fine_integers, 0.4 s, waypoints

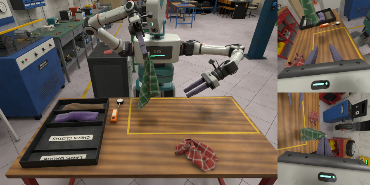R 491 -94 1257, 69 24 -69, 73 -18 66, 2. L 468 150 1006, 5 -82 -57, -100 -1 -8, 50. Base. Camera 1299 -106 1535, -85 -2 -53, -1 100 -2
49079,-9431,125659,19350,17765,10428,201,46834,14979,100562,16328,-16974,9390,5040,0,0,0

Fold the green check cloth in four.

48845,-9075,125468,22507,14997,11032,256,46835,14993,100559,16327,-16973,9391,5040,-4,2,-1
